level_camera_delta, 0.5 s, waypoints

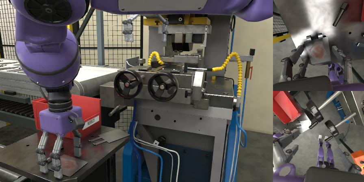R 39 21 831, 0 100 0, 95 0 32, 128. L -211 363 571, 0 100 0, 44 0 90, 96. Camera 1263, 0 25 97, 100 -1 0

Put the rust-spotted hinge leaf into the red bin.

R500500500 L500500501500500500473
